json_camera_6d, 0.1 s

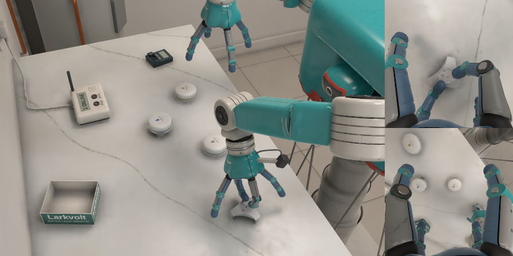R 61 -179 985, 1 72 70, 34 65 -67, 126, tips 0 -73 123, 72 0 123, 0 72 123, -72 0 123. L 123 166 944, 16 94 30, 29 25 -93, 18, tips 0 15 111, 79 0 120, 0 -16 112, -80 0 120. Camera 811, 0 -72 -70
{"right": {"position": [0.061, -0.179, 0.985], "rotation": [0.939, -0.243, 0.242, 0.343, 0.653, -0.675], "gripper": 0.126, "thumb": [0.000, -0.073, 0.123], "index": [0.072, 0.000, 0.123], "middle": [0.000, 0.072, 0.123], "ring": [-0.072, 0.000, 0.123]}, "left": {"position": [0.123, 0.166, 0.944], "rotation": [0.944, -0.239, 0.228, 0.286, 0.247, -0.926], "gripper": 0.018, "thumb": [0.000, 0.015, 0.111], "index": [0.079, 0.000, 0.120], "middle": [0.000, -0.016, 0.112], "ring": [-0.080, 0.000, 0.120]}}

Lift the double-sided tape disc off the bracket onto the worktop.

{"right": {"position": [0.061, -0.179, 0.985], "rotation": [0.939, -0.242, 0.243, 0.343, 0.653, -0.675], "gripper": 0.126, "thumb": [0.000, -0.073, 0.123], "index": [0.072, 0.000, 0.123], "middle": [0.000, 0.072, 0.123], "ring": [-0.072, 0.000, 0.123]}, "left": {"position": [0.124, 0.169, 0.946], "rotation": [0.943, -0.239, 0.231, 0.288, 0.244, -0.926], "gripper": 0.004, "thumb": [0.000, 0.011, 0.109], "index": [0.080, 0.000, 0.120], "middle": [0.000, -0.010, 0.108], "ring": [-0.080, 0.000, 0.120]}}
